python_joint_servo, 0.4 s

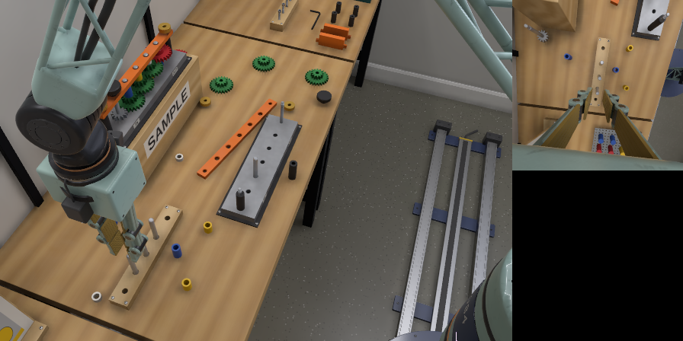R joints -10 40 109 -1 32 101, 751 123 121, -1 -1 -100, -100 0 1, 29. Torso joints 155. Camera 379 448 878, 22 -58 -78, -94 -35 0
arm.servo_j([-0.175, 0.702, 1.899, -0.024, 0.551, 1.762])
arm.gripper.move(0.029)
torso.move(0.155)

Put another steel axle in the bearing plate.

arm.servo_j([-0.170, 0.708, 1.907, -0.002, 0.528, 1.738])
